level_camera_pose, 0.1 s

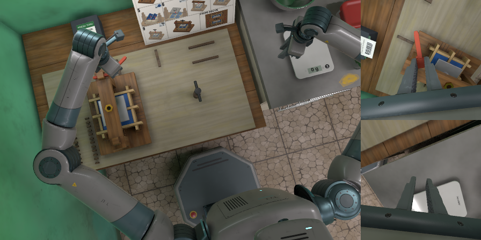R 404 1034 371, 0 100 0, 26 0 96, 24. L -245 964 276, -1 100 1, 74 2 -67, 17. Base. Camera 1199, 0 100 10, 100 0 0
R601758343500600500526500596024 L439741319499600501574502433017 B500500500

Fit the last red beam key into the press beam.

L447741311500600500596500472000
